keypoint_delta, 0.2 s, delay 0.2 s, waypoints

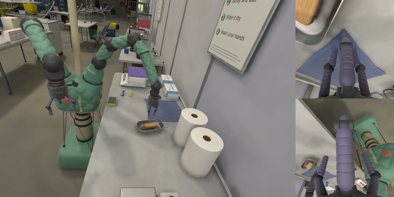R -372 498 614, 0 100 0, -100 0 -8, 102. L 123 700 931, 0 100 -1, -99 0 14, 40. Camera 759, 7 52 85, 99 -14 0

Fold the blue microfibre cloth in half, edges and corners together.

R500500500500499500500500500 L499524500
